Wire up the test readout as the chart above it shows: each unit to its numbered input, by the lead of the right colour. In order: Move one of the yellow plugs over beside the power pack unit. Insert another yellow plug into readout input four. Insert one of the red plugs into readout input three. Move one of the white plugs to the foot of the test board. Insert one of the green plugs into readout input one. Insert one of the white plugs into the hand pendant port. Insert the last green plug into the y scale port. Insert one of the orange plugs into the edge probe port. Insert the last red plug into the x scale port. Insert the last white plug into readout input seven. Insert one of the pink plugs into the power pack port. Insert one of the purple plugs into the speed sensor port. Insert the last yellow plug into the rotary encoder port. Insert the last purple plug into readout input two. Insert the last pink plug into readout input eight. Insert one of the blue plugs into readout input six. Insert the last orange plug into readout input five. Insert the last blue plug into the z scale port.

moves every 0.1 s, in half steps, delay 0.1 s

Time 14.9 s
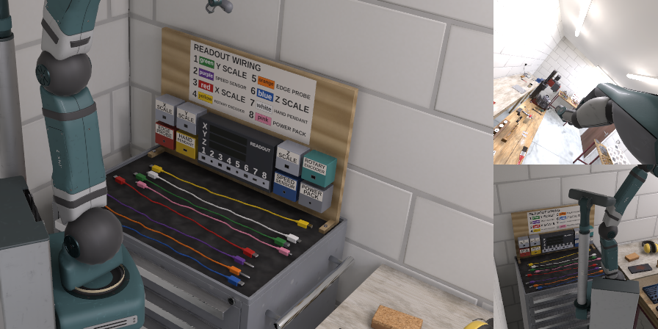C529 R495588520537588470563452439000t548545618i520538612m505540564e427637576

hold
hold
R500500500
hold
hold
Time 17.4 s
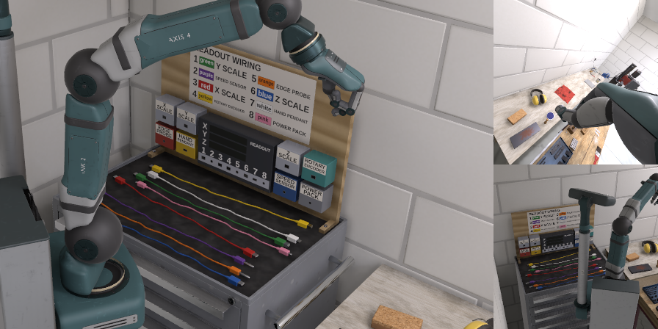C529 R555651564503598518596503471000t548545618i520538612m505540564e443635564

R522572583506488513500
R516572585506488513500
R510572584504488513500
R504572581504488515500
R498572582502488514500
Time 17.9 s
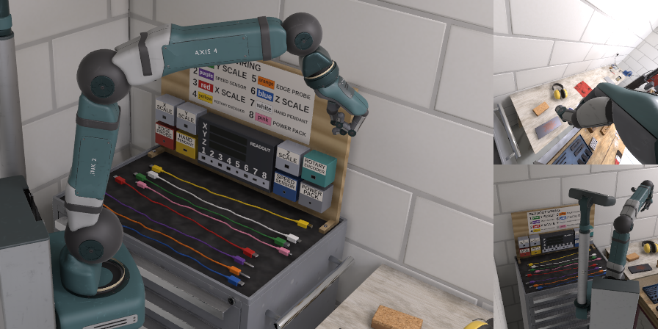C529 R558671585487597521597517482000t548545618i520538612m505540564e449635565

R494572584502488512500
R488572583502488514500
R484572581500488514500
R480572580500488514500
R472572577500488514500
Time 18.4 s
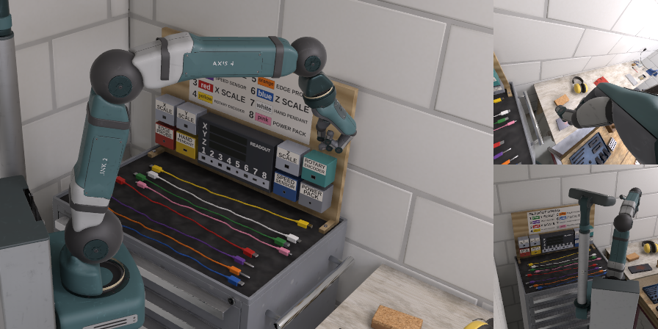C529 R553691606472594518595530493000t548545618i520538612m505540564e454636568

R466570576499490512500
R462570576499490512500
R457572571498488514500
R454572565496488514500
R446572562496490514500
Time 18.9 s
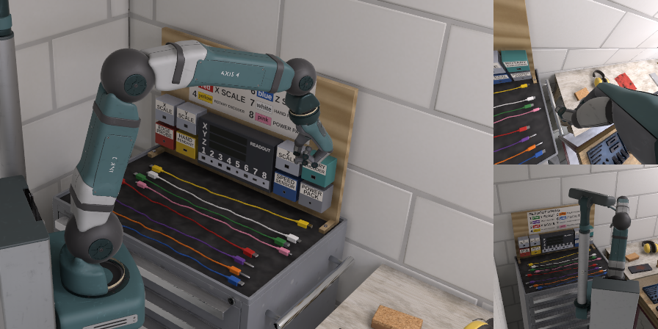C529 R541711624459590512591541502000t548545618i520538612m505540564e458637573

R442570561496490514500
R438568559494488513500
R435568554494488513500
R431566550495488511500
R428564543493488511500
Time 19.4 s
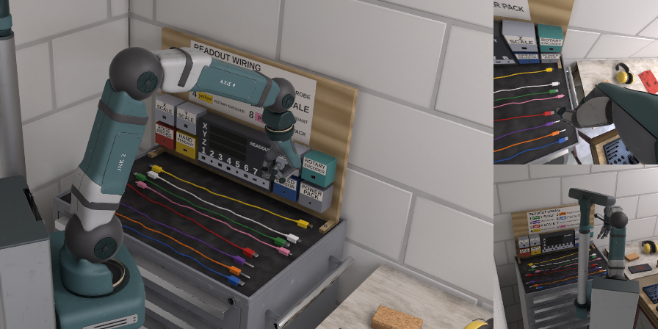C529 R525728636449586503586551509000t548545618i520538612m505540564e460639579

R425564537493488511500
R423566533491490511500
R430558526493490509500
R448542516493492507500
R469526506
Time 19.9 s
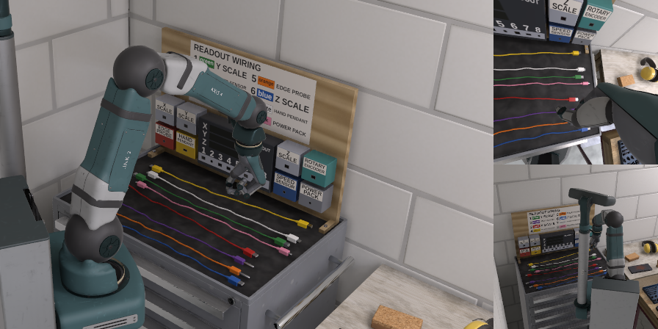C529 R506743643441580491579560513000t548545618i520538612m505540564e460640585

R488510502
R498500500500500500500
hold
hold
hold
R494504515500506500500
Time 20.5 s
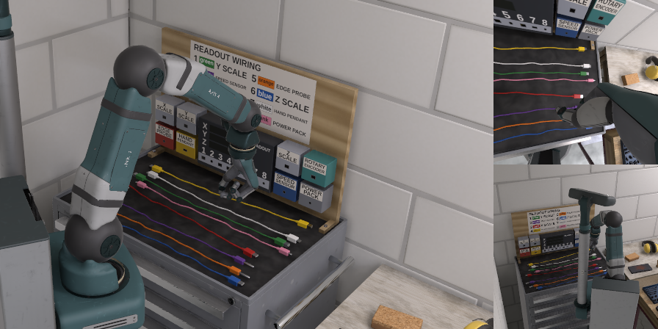C529 R505744644441580491579560513000t548545618i520538612m505540564e460640586

R486506533500514500500
R477510552500520500500
R472514565500526500500
R469518571500530500500
R469518571500530500500
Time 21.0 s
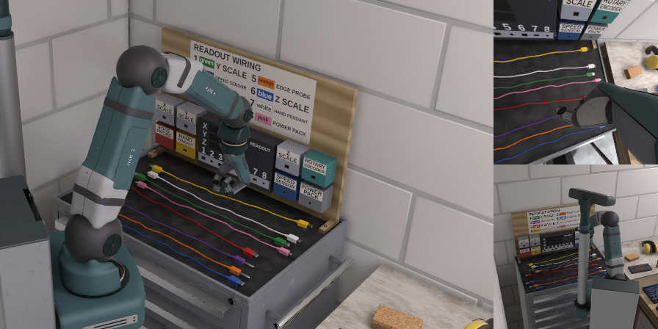C529 R497748660440580504579560494000t548545618i520538612m505540564e461643593

R469516573500530500500
R469514573500530500500
R469514571502530498500
R469514571502528498500
R469514571500528500500
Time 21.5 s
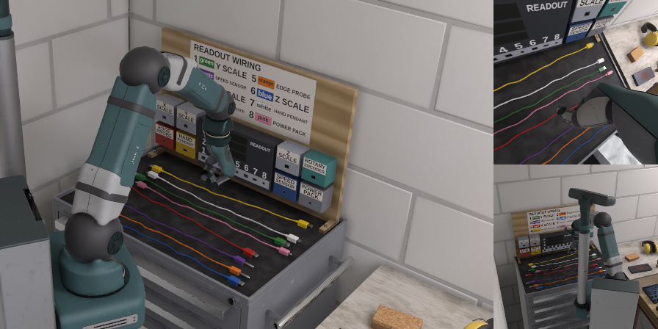C529 R489752681443580520575560473000t548545618i520538612m505540564e461648604

R469514569500528500500
R475510555500524500500
R483506538502516500500
R492504519502508500500
hold
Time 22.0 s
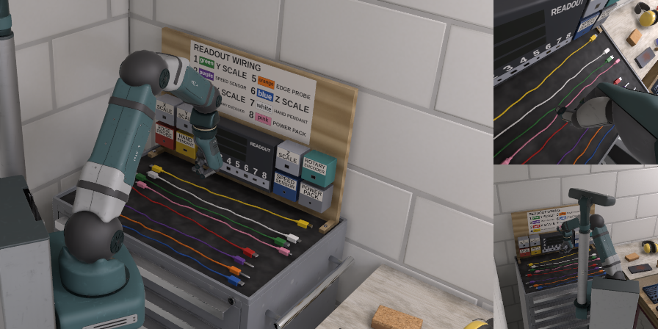C529 R484754692447580529570560461000t548545618i520538612m505540564e460653613

hold
R500500500500500500500
hold
Rt495498502i500503504
Rt501499501
Rt501499500i500504504
Rt501500500i500504504
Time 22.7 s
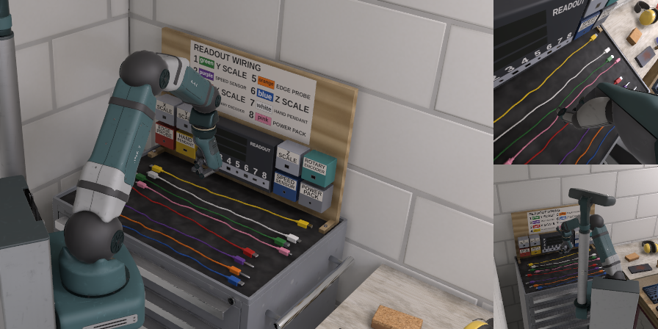C529 R484754692447580529570560461000t548544619i520541616m505541564e460653613

Rt501499500i500504504
hold
hold
Rt501500500
Rt502500499
Rt504500499
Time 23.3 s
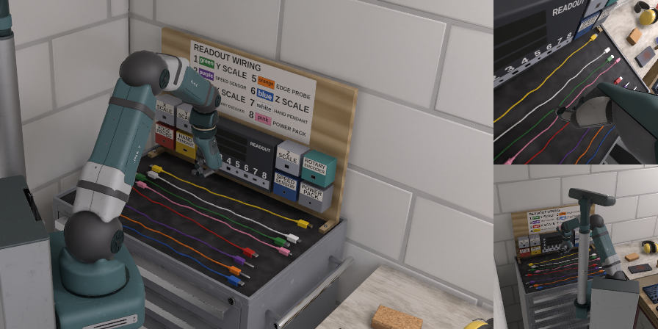C529 R484754692447580529570560461000t549543619i520545620m505541564e460653613

Rt504500499
Rt505500498
Rt505501498
R500500502t505500498
R490502515500504500500t505500498
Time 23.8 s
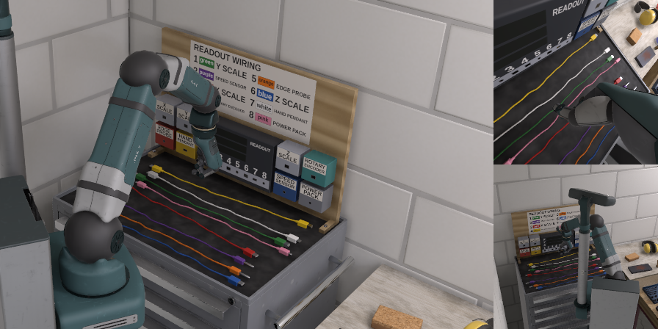C529 R484754692447580529570560461000t556544617i520545620m505541564e460653613

R478508532502508500500t504501498
R464514550502512498500
R454518565504516499500t502501499
R449520572504516499500
R449520572504516500500
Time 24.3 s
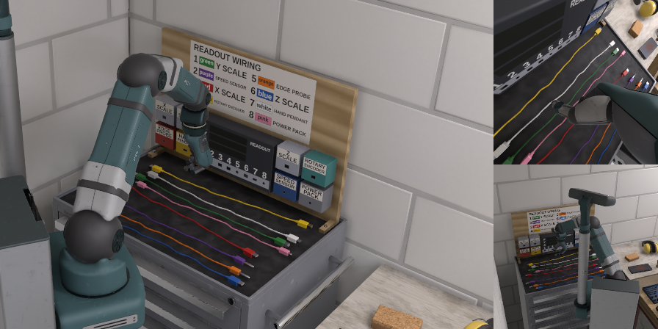C529 R475758705451579536566561456000t561545614i520545620m505541564e456659621

R449520570504518500500
R447520572504518500500t501500499
R447518572506516501500
R449518570506516501500t501500500
R449518570506518501500
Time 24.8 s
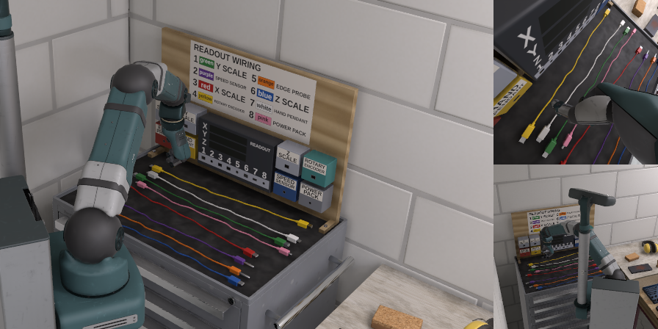C529 R460763727458578546557562447000t563545613i520545620m505541564e450671634

R451518569504516500500t501500500
R459516557504514500500
R471512541504510500500
R485504520
Rt501500499
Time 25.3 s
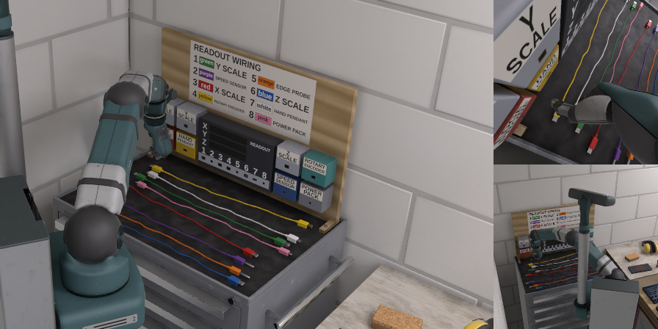C529 R450767740462576552551564443000t564545613i520545620m505541564e446684641

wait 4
Rt501500500
hold
hold
Rt498504499i500498498
hold
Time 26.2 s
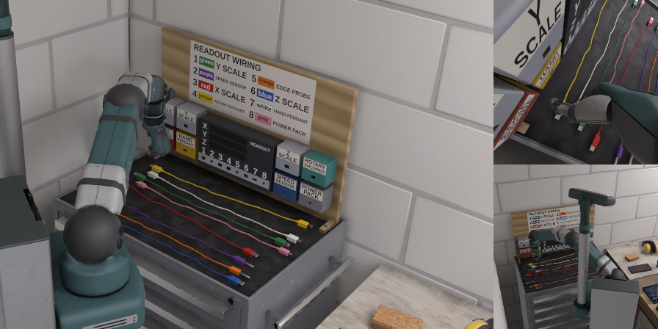C529 R450767740462576553551565443000t564548612i520543618m505541564e446684641

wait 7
R504508499
R509518495498500500500
R511528493
R513534494498502500500
R510540497
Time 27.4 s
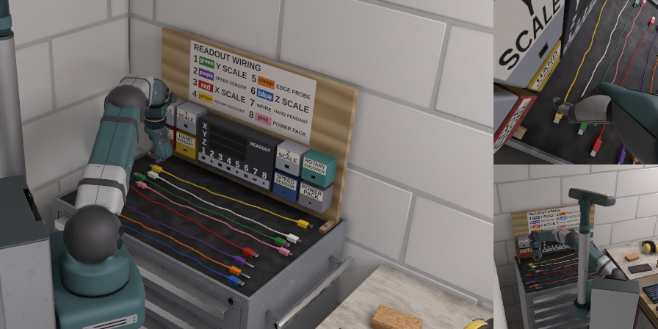C529 R453773739463577552551564442000t563548612i520543618m505541564e447686642

R506540499498500500500
R502534498
R500524498
hold
R500502500
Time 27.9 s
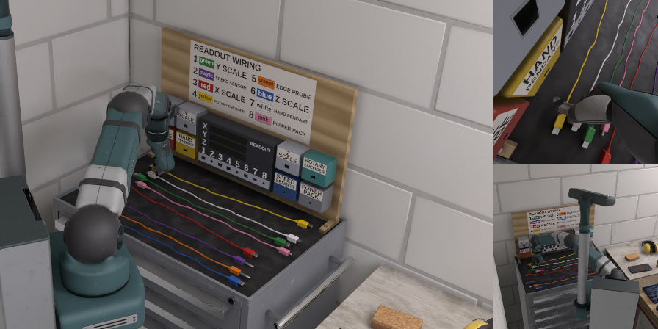C529 R453780739463577551551563441000t563548612i520543618m505541564e448690644

R500500500
hold
hold
R500500500
R498502500
R498506498
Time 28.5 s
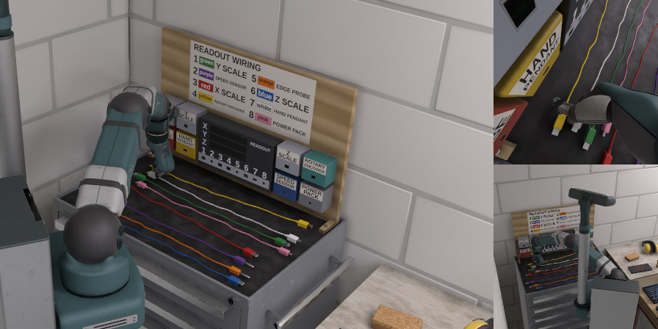C529 R453781739463577551551563441000t563548612i520543618m505541564e447690644

R500506498
R500506498
R498506500
R496504501
R494502503
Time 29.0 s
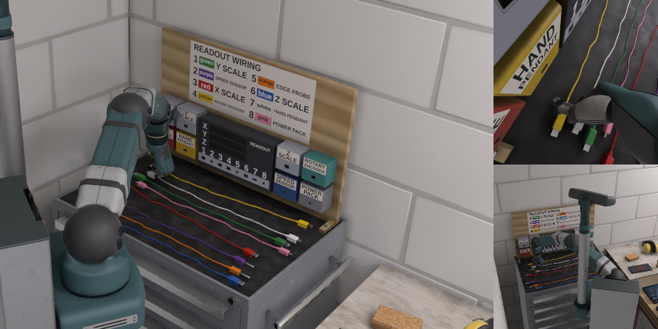C529 R453782738463577551551563441000t563548612i520543618m505540564e447691644

R493500505
R493500505
R494502503
R494502503
R496500503
